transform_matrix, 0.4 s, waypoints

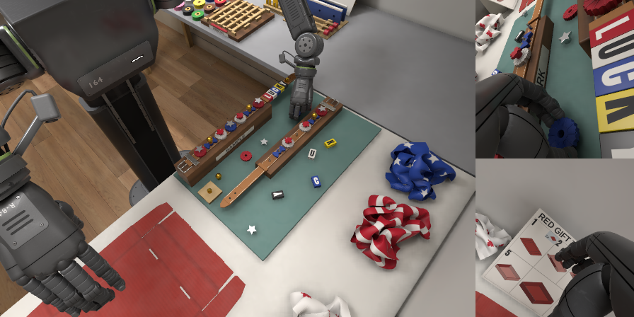R 572 -220 401, 0 0 -100, 100 0 0, 81, tips 13 -10 103, 18 89 104, 3 89 105, -11 90 102, -24 88 86. L 383 381 24, 0 0 -100, -54 84 0, 29, tips 13 -18 104, 20 -60 105, 5 -60 105, -8 -34 52, -17 -33 47. Base. Camera 772 -135 723, -46 31 -83, 67 74 -9
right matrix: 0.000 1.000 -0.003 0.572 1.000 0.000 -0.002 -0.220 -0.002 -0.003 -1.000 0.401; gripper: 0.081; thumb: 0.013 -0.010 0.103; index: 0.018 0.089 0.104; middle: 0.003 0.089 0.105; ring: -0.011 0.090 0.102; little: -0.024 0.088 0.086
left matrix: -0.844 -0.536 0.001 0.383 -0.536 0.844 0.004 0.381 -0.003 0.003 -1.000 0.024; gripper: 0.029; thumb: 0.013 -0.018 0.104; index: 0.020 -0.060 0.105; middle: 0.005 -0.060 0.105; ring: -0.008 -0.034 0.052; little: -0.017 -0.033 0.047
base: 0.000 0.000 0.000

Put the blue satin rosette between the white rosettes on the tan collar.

right matrix: 0.000 1.000 -0.003 0.571 1.000 0.000 -0.002 -0.220 -0.002 -0.003 -1.000 0.401
left matrix: -0.751 -0.660 0.000 0.400 -0.660 0.751 0.004 0.362 -0.002 0.003 -1.000 0.080; gripper: 0.014; thumb: 0.014 -0.030 0.102; index: 0.019 -0.053 0.104; middle: 0.005 -0.054 0.103; ring: -0.008 -0.034 0.049; little: -0.017 -0.033 0.045
